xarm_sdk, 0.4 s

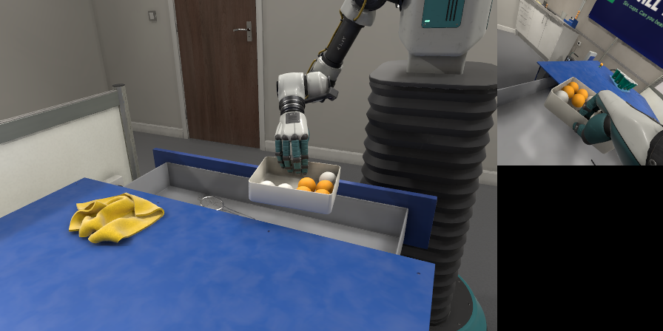R 396 -242 216, 19 17 -97, 92 31 24, 0, tips 16 41 123, 21 54 126, 5 52 124, -13 48 121, -28 51 109. Camera 1156 29 578, -80 -44 -40, -46 88 -4
arm.set_servo_cartesian([395.5, -242.0, 215.6, 166.0, -5.5, 110.3])
arm.set_gripper_position(0)
arm.move_thumb(16.0, 41.1, 123.0)
arm.move_index(20.9, 53.7, 125.7)
arm.move_middle(5.1, 51.7, 123.6)
arm.move_ring(-13.1, 48.0, 121.2)
arm.move_little(-28.0, 50.9, 109.1)

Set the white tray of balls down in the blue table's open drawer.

arm.set_servo_cartesian([372.4, -232.7, 142.6, 166.0, -5.6, 111.0])
arm.move_thumb(17.0, 72.1, 106.0)
arm.move_index(18.9, 28.7, 112.7)
arm.move_middle(5.1, 44.3, 119.6)
arm.move_ring(-11.8, 42.8, 118.5)
arm.move_little(-27.9, 50.9, 109.1)
